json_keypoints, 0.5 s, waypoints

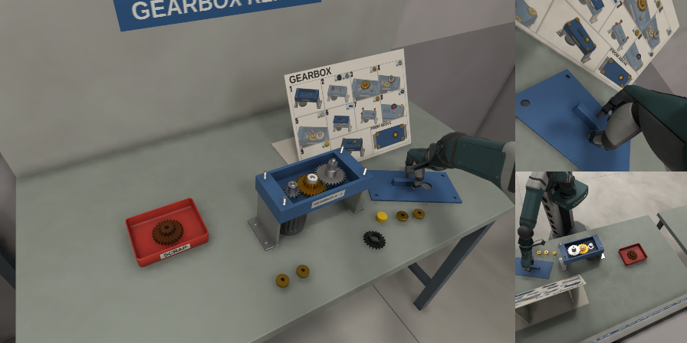R 288 -650 25, -10 -5 -99, 45 -89 0, 16, tips 15 25 124, 15 69 125, 6 43 74. Base. Camera 369 170 699, 32 -65 -69, -88 -47 3
{"arm": {"points": [299.5, -644.2, 144.4, 279.3, -633.8, 25.2, 295.7, -666.1, 25.1], "thumb": [15.5, 24.8, 123.8], "index": [15.5, 68.9, 125.1], "middle": [6.2, 43.3, 74.1]}, "base": [0.0, 0.0, 0.000]}

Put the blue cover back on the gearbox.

{"arm": {"points": [299.5, -644.0, 144.5, 281.5, -638.0, 25.2, 293.6, -661.8, 25.2], "thumb": [15.6, 30.4, 123.8], "index": [15.6, 60.9, 125.2], "middle": [6.1, 43.3, 74.3]}}
